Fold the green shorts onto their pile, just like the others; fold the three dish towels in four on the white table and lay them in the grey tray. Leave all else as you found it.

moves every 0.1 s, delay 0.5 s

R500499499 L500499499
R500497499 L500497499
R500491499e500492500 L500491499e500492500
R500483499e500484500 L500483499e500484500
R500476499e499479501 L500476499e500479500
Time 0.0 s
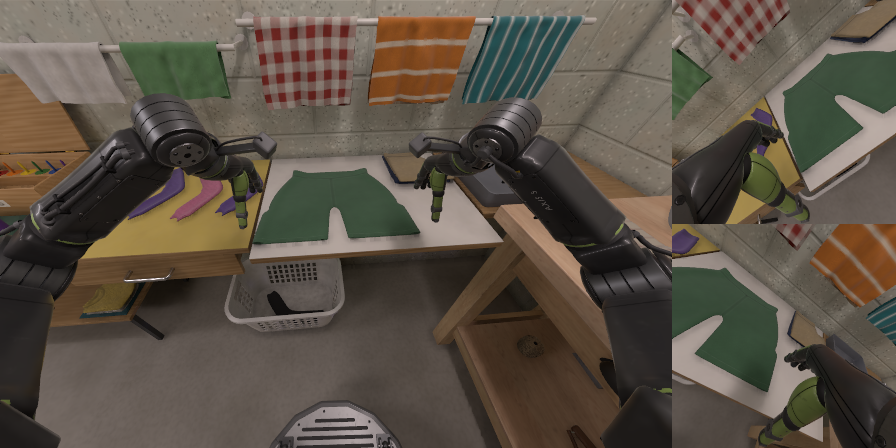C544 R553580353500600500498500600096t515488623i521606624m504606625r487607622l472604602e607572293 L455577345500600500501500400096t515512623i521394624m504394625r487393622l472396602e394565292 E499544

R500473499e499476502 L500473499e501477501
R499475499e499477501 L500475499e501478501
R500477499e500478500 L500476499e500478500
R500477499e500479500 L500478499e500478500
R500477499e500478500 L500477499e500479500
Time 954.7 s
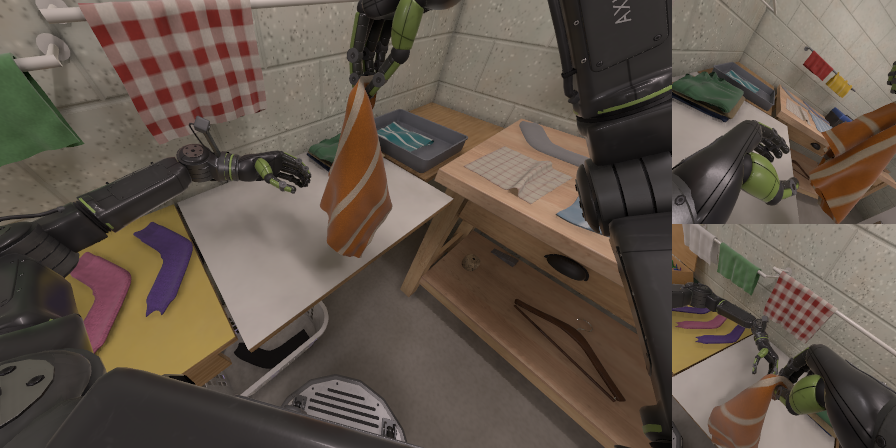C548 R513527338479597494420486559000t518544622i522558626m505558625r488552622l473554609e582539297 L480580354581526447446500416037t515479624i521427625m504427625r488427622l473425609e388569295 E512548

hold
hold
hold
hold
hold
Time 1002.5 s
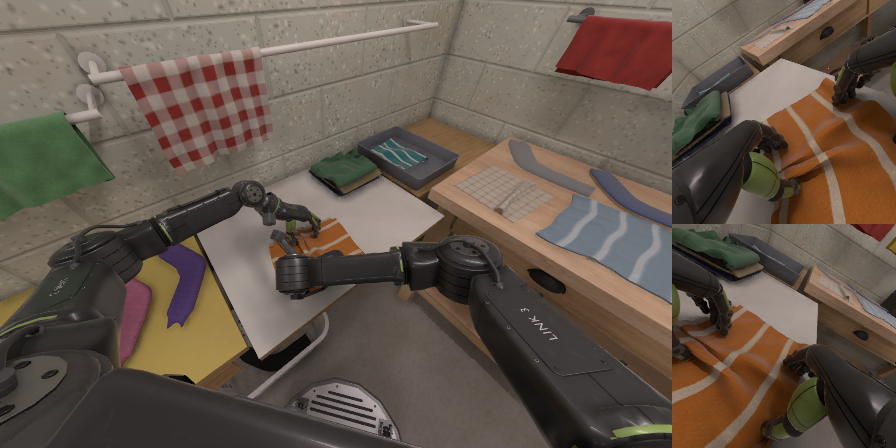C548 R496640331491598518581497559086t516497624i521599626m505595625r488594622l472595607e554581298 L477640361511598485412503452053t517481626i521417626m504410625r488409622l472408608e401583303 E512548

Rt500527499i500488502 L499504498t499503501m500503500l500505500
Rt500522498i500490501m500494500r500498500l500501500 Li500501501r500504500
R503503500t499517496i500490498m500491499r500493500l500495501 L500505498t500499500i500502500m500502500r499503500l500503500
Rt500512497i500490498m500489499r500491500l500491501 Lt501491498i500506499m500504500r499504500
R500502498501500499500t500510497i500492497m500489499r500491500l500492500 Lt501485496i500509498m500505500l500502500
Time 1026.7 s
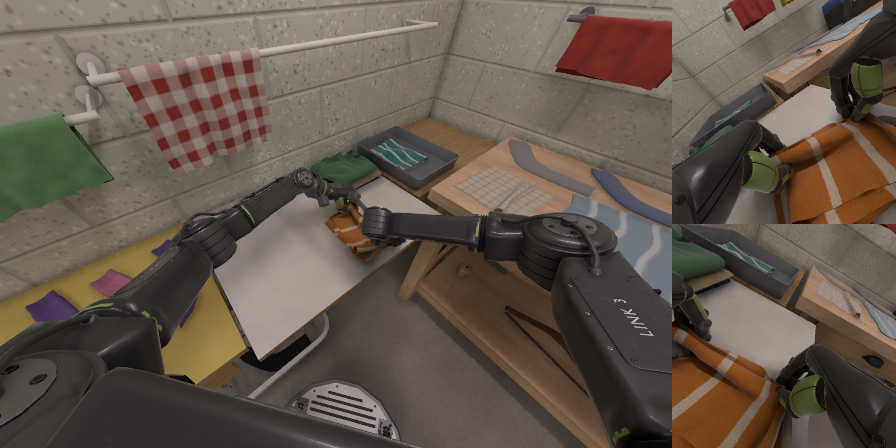C548 R538640361489598517581499559000t516544621i520559625m504559625r488554622l473555609e581567297 L514638387531595498417526451000t517458622i520442625m504444625r488448620l472447609e437589316 E512548

R499493498 L500493499
R499491498t501507497i500491497m500495498 L501493498
R500490498499500501500t500502500i500494499m500497499r500499500 L500493498
R500491498 L500493499
R500493499i500494498m500497499l500499500 L500494499
R501496499t500505499i500494498m500497499r500499500
Rm500497499l500498500
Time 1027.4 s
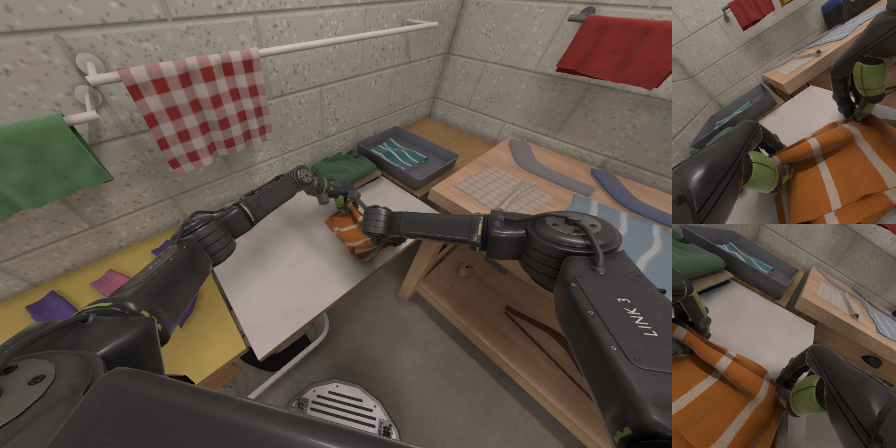C548 R537639360489598516581499559000t516544622i520558625m504558625r488553622l473555609e582566297 L514637387530595498416526452000t517458622i520442625m504444625r488448620l472447609e437588316 E512548

Rr500499500
Ri500494498m500497499r500499500
R501498499
R503496500498500503500t500501499i500497499m500499499r500503500l499503501
R506493502495500506500t499495501i500502500m500503500r500508500l499507501
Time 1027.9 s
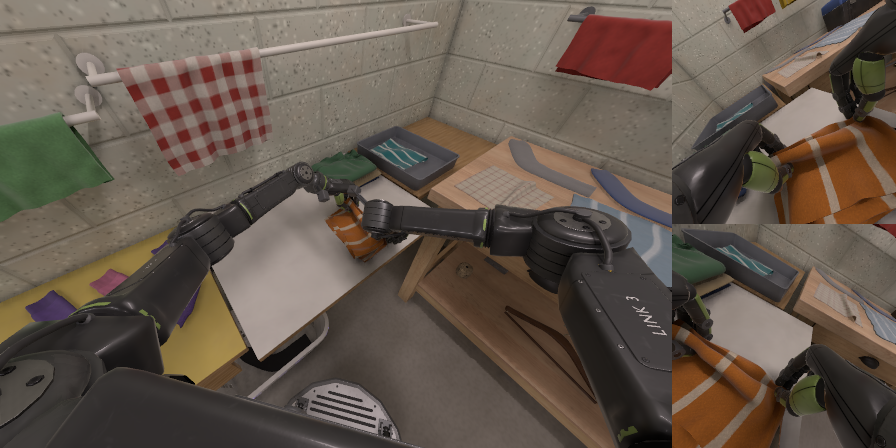C548 R537635360489598516581500559000t516542623i521556625m504556625r488552622l473554609e582564297 L514634387530595498416525452000t517458622i520442625m504444625r488448620l472447609e436587317 E512548

R509492504494500508500t499483501i500513500m500512500r500516500l500514500
R509493505493500509500t499490501i500506500m500506500r500508500l500507499
R510495505492500510500t500484500i500514500m500513500r500513500l500514500
R511497505492500511500t500495500i500504500m500504500r500505500l500507500
R511498506492500511500t500489500i500511500m500511500r500510500l500512500
R510499506491500511500t500496500i500503500m500504500r500505500l500505500
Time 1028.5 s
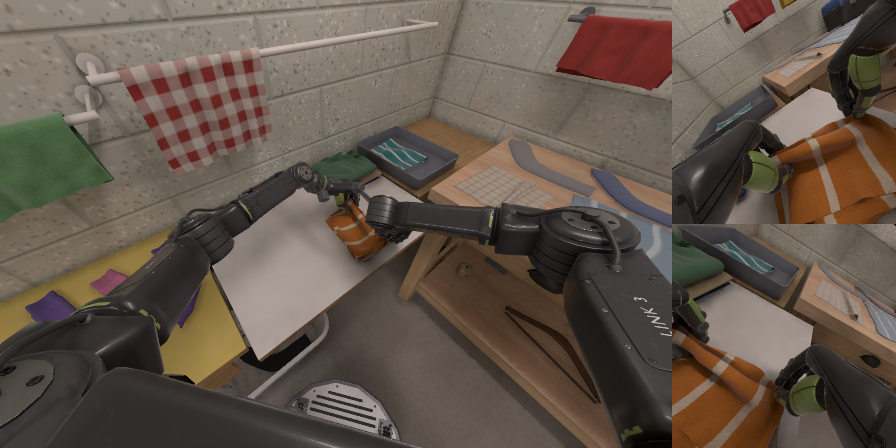C548 R538634360485598512581505559000t516541623i521556625m504556625r488554621l472556610e584563296 L514634387530595498416526452000t517458622i520442625m504444625r488448620l472447609e436587317 E512548

R510499505491499511500t500492500i500507500m500508500r500509500l500509500
R510499505491499511500m500504500r500505500l500505500 L500498499
R510499504492500510500t500495500i500505500m500505500r500505500l500505500
R508500504492500509500m500502500
R507500503493499508500
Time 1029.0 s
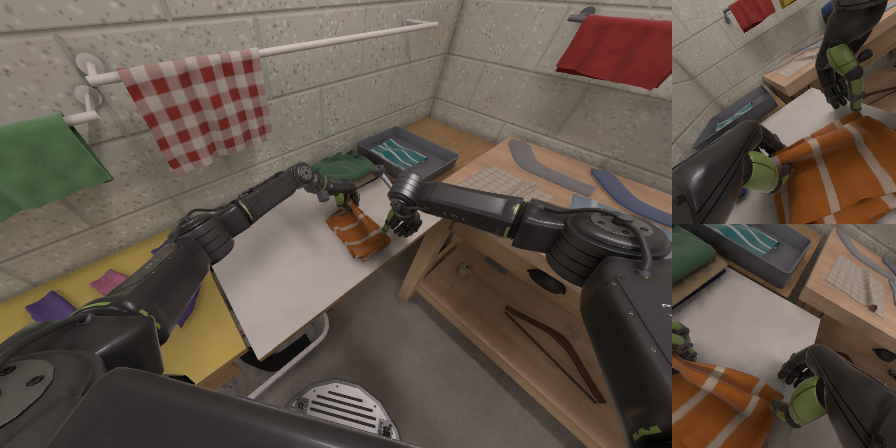C548 R542632363468595500578526557030t515524624i521570625m504569625r487569622l472571609e590563294 L514634387530595498416526452000t517458622i520442625m504444625r488448620l472447609e436587317 E512548

R506499503494499507500
hold
hold
hold
hold
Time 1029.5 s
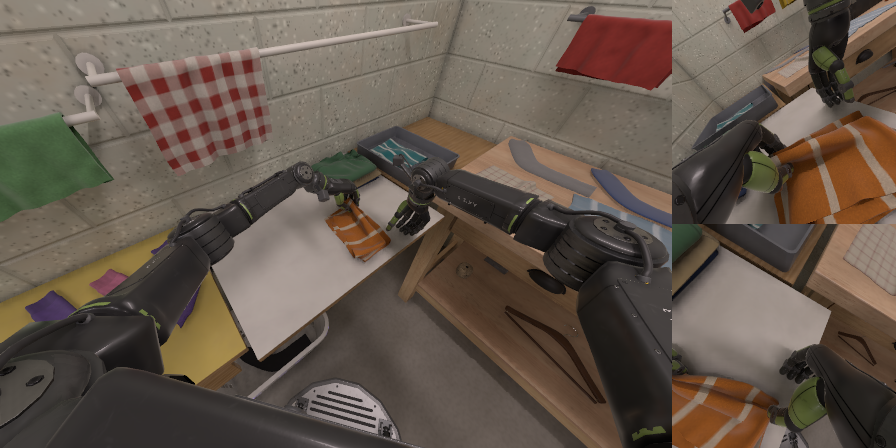C548 R547632366449584483569552550049t515515624i521579625m504579625r487579622l472582610e589566293 L514634387530595498416525452000t517458622i520442625m504444625r488448620l472447609e436587317 E512548

R497501499 L500497498
R494503499 L500496498
R492504498 L500496499500500499500
R491504497 L499496499
R490503496500500501500 L500496498
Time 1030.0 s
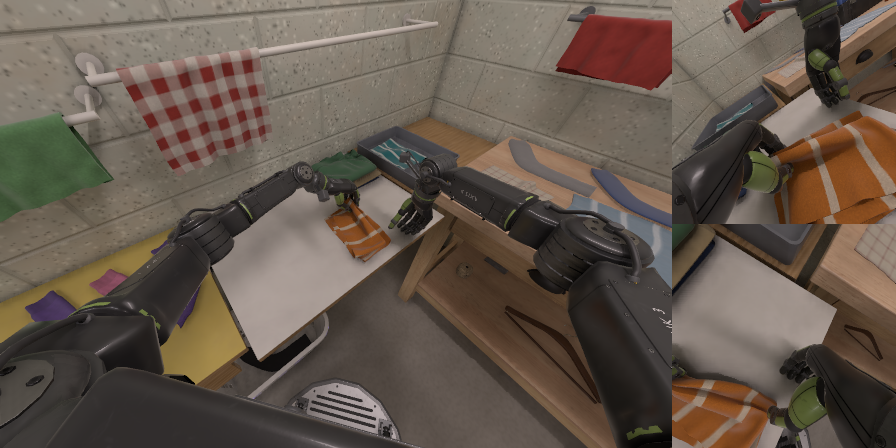C548 R549632367444580478565559548049t515515624i521579625m504579625r487579622l472582610e588567294 L514634387530595498416525452000t517458622i520442625m504444625r488448620l472447609e436587317 E512548

R490502495 L500495498500499500500
R489501493
R489501491 L500496499
R488501490
R488500490
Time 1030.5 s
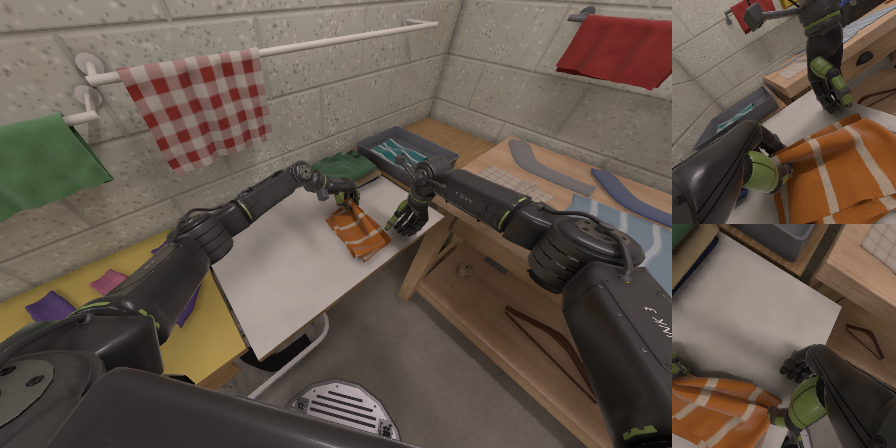C548 R545634367444580478566558548049t515515624i521579625m504579625r487579622l472582610e586568294 L514633387531595498416526452000t517458622i520442625m504444625r488448620l472447609e436587317 E512548

R488499490 L500498498
R489499490
R490499491
R490499492
R491499492
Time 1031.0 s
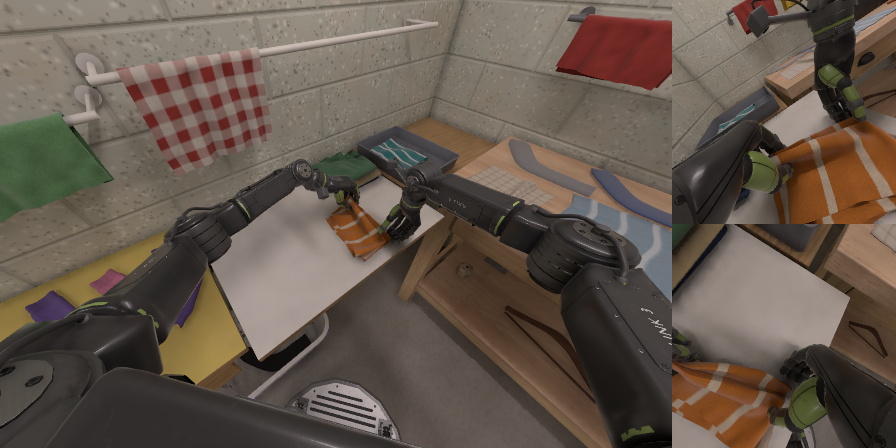C548 R539635363444580478565559548049t515515624i521579625m504579625r487579622l472582610e586569294 L514631387531595498417526451000t517458622i520442625m504444625r488448620l472447609e435586317 E512548

R491499492
R492499493
R493499494
R494499494
R495499495
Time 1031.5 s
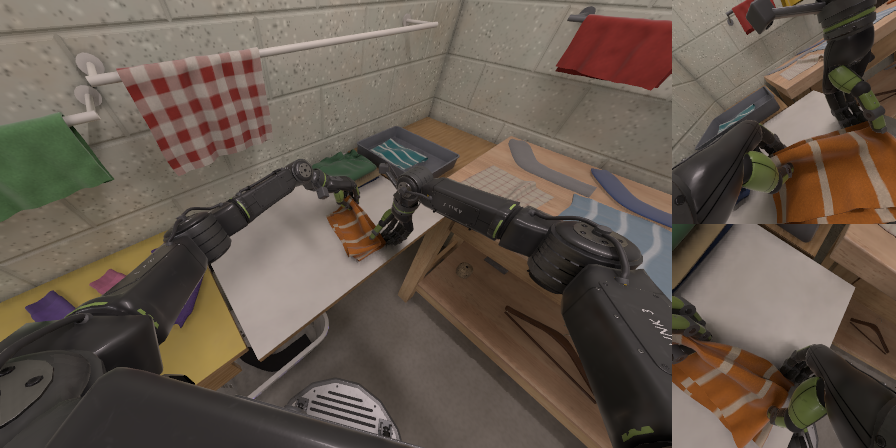C548 R533635359444580478565559548049t515515624i521579625m504579625r487579622l472582610e587569294 L514631387531595498417526451000t517458622i520442625m504444625r488448620l472447609e435586317 E512548

R497498497
hold
hold
R500499499
hold
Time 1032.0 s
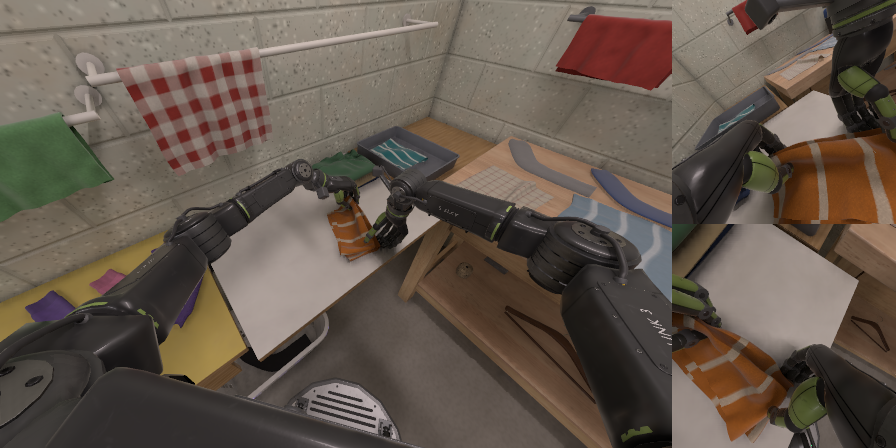C548 R529635356444580478565559548049t515515624i521579625m504579625r487579622l472582610e587569294 L514631387531595498417526451000t517458622i520442625m504444625r488448620l472447609e435586317 E512548

L500497499497501499500
L500495499495502498500
L500494500494502498500
L500494500493502498500
L501493499491502497500
L500493499491502497500
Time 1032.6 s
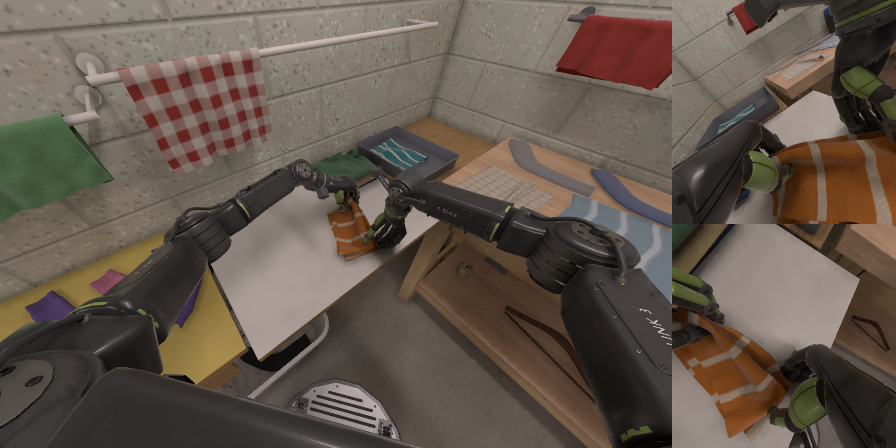C548 R528635356444580478565559548049t515515624i521579625m504579625r487579622l472582610e586569294 L514631387531595497417526451000t517458622i520442625m504444625r488448620l472447609e435586317 E512548

L500494500492502497500
L500494500492502497500
L501494499493502498500
L501494497494501498500
hold
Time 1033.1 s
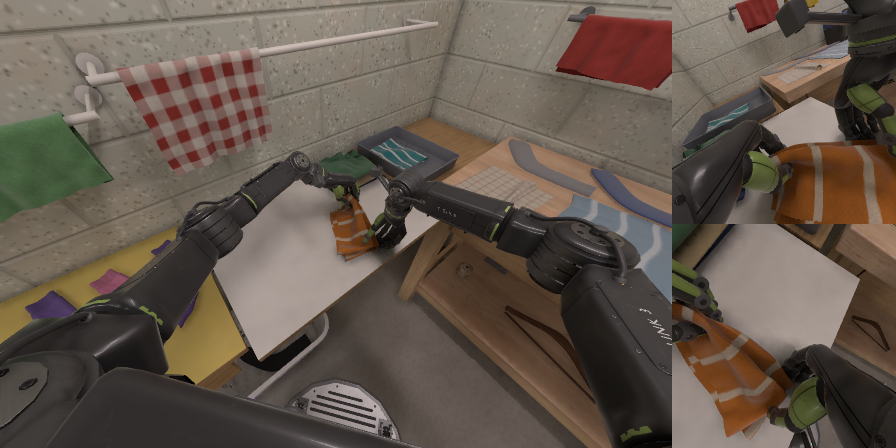C548 R528635356444580478565559548049t515515624i521579625m504579625r487579622l472582610e586569294 L514629387535592483416523451000t517458622i520442625m504444625r488448620l472447609e441584319 E512548

L499498497499500500500
hold
hold
hold
hold
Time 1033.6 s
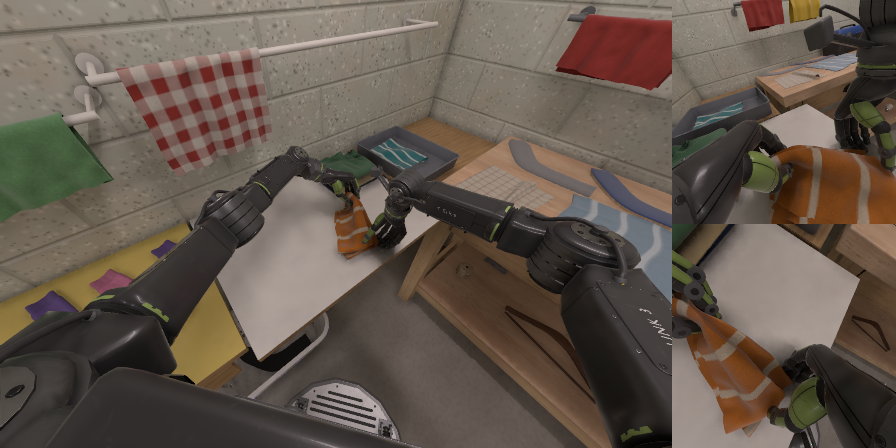C548 R528635356444580478565559548049t515515624i521579625m504579625r487579622l472582610e586569294 L515627387539587471415521451000t517458622i520442625m504444625r488448620l472447609e452577321 E512548

R497499500499498499500
R494498501498496498500
R492498501498495497500
R493498500
R493498498500498499500
R494498497500499500500t500501500i500499500r500499500l500499500
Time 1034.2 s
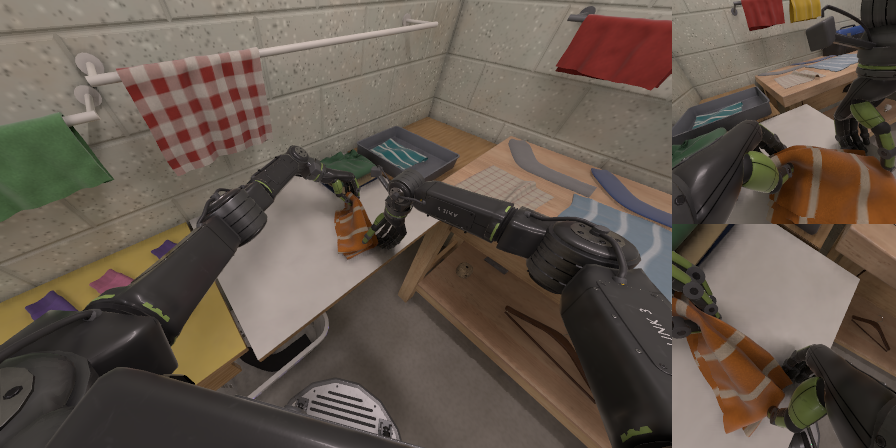C548 R528635356444580478565559548049t515515624i521579625m504579625r487579622l472582610e586569294 L514626387539587470415521451000t517458622i520442625m504444625r488448620l472447609e454576321 E512548

R494498495
R494498495r500496500l500496500
R495499496t500506500i500497500m500499500r500495500l500494500
R496499497t501511499i500495500m500497500
Rt501518497i500491499m500495499r500497500
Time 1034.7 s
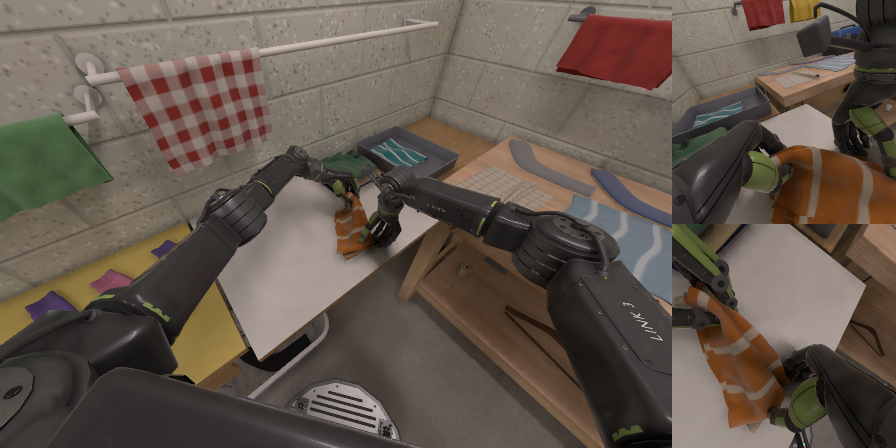C548 R525635356448581473564558550049t515515624i521579625m504579625r487579622l472582610e581568296 L514627387539587470415521451000t517458622i520442625m504444625r488448620l472447609e454576321 E512548

R501500499t502521495i500488498m500492499r500496500l500497500
R502501500t501518496i499489498m500492499r500495500l500495500
R503501500t501512497i499491498m500492499r500494500l500494500
R503501501t500508498i500492499m500493499r500494500l500494500
R503501501t500507498i500493499m500494500r500494500l500494500
